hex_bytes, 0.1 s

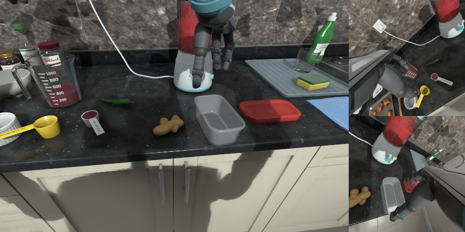R 73 143 350, 0 100 0, 57 0 82, 95, tips 15 -8 124, 21 99 126, 4 104 126. L -255 10 319, 0 100 0, 11 0 -99, 59, tips 15 -10 124, 21 -84 126, 4 -84 125. Camera 1221, 0 59 81, 100 0 0

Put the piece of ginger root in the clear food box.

8C67AD8C07F58038BA000800800800800800800800800800800800800800800800610800800800800800800800800800
